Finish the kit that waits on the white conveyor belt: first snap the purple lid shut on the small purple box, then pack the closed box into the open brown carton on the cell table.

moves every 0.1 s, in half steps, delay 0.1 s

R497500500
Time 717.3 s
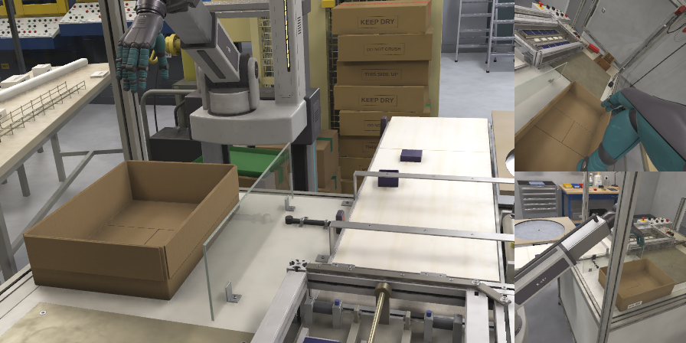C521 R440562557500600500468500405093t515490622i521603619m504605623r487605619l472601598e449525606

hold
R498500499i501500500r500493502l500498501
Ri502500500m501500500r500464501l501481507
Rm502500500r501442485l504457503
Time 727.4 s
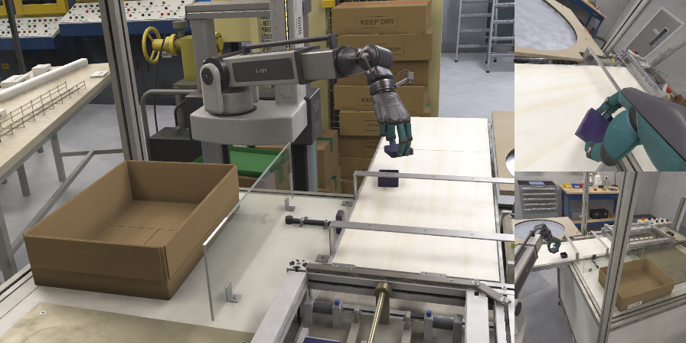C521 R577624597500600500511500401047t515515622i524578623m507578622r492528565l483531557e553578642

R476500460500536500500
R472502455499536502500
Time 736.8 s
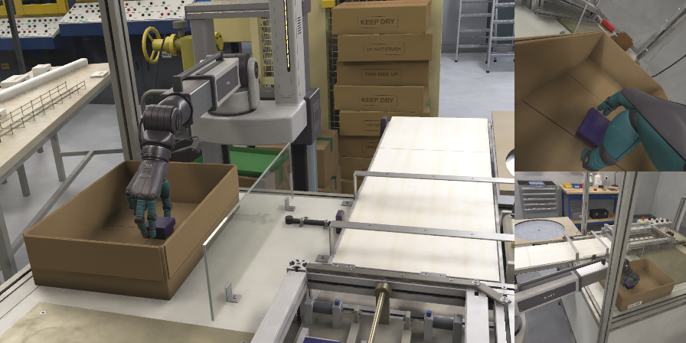C521 R435638543500600501469501405073t515503622i524591622m507591623r492530572l482531564e445589594

R498466499r500501503l500501502
R497438500r500501504l500501505
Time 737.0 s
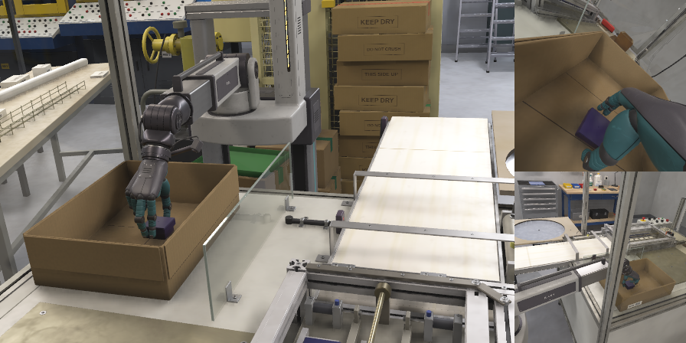C521 R435636543500600501469501405073t515504622i524591622m507591623r492531575l482532565e445587594

R497414500
R499398504l500500504
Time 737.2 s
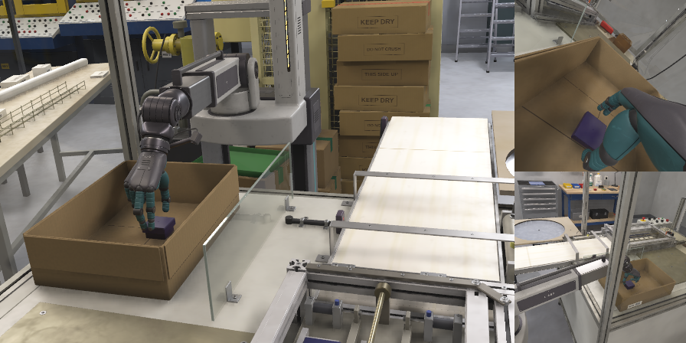C521 R435629543500600501469501405073t515504622i524591622m507591623r492531577l482532568e445579594

R501392511
R502394520l500500501
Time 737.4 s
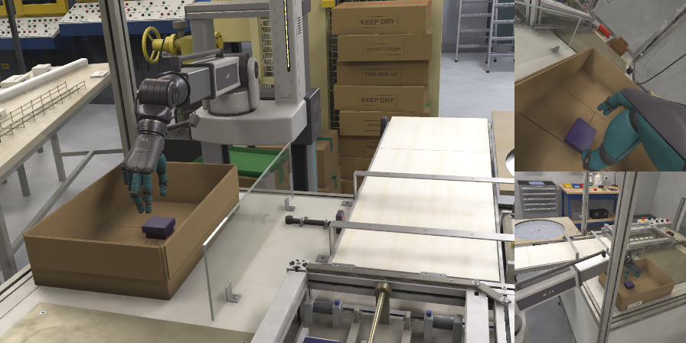C521 R435618543500600501469501405073t515504622i524591622m507591623r492532578l482532570e445570595

R503400528500500500500
R504418534
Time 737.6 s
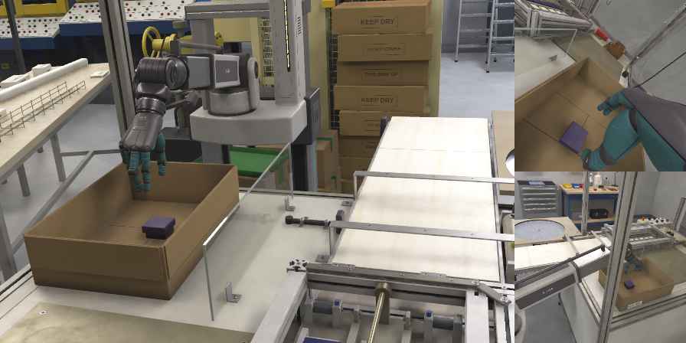C521 R436607546500600500469500405073t515504622i524591622m507591623r492532579l482532571e446561598

R503442531
R502468520
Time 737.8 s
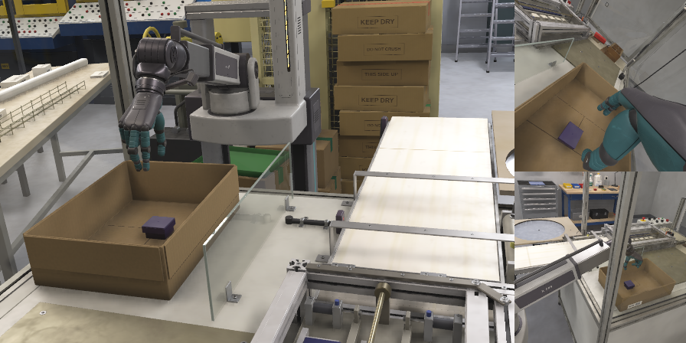C521 R436600549500600500469500405073t515504622i524591622m507591623r492532579l482532571e446557600

R499486507
hold
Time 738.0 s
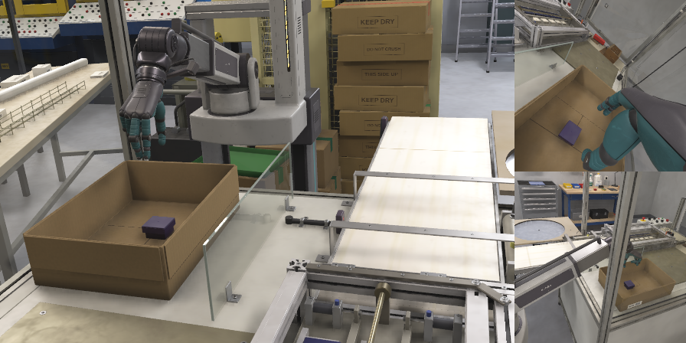C521 R437596551500600500469500405073t515504622i524591622m507591623r492532579l482532571e446554602

hold
hold
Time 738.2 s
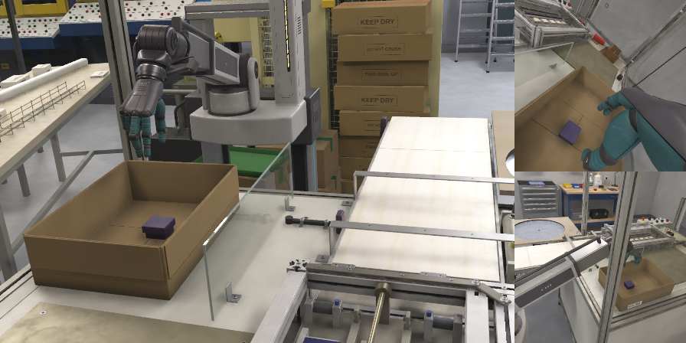C521 R437596551500600500469500405073t515504622i524591622m507591623r492532579l482532571e446554602

hold
hold
R497502500
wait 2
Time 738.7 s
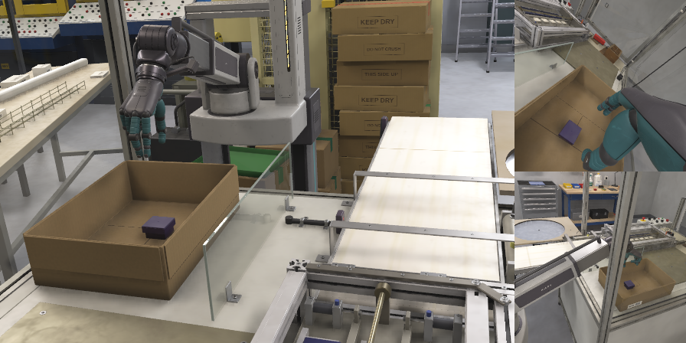C521 R437596551500600501469500405073t515504622i524591622m507591623r492532579l482532571e446554602

hold
hold
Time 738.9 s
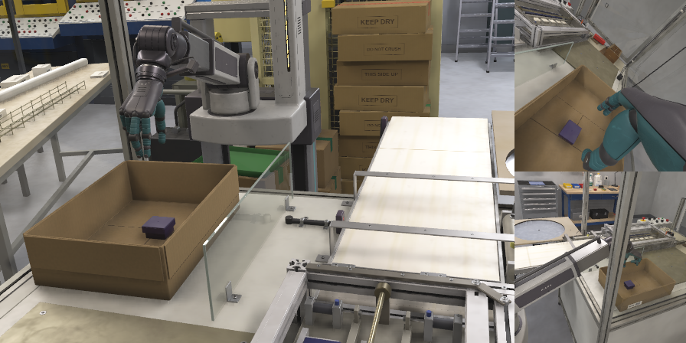C521 R437596551500600500469500405073t515504622i524591622m507591623r492532579l482532571e446554602

hold
hold
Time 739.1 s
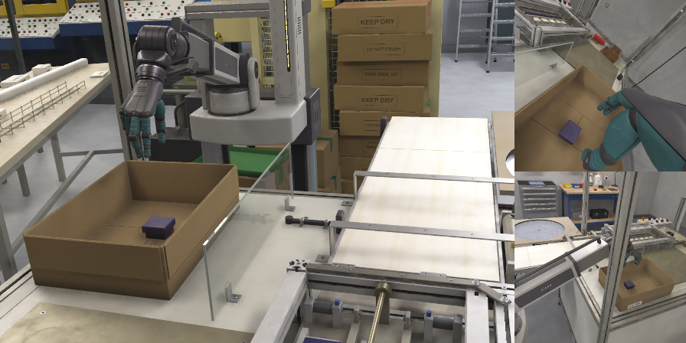C521 R437596551500600500469500405073t515504622i524591622m507591623r492532579l482532571e446554602

hold
hold
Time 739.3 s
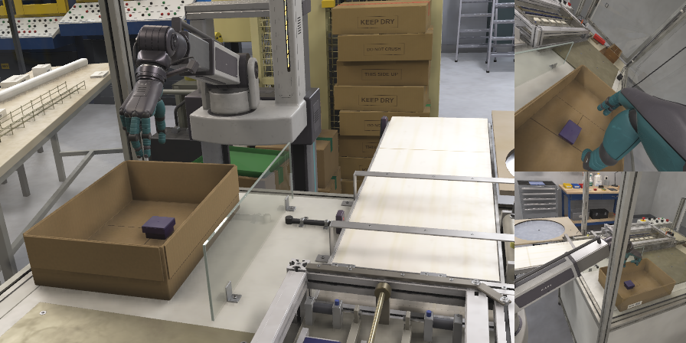C521 R437596551500600501469500405073t515504622i524591622m507591623r492532579l482532571e446554602

hold
hold
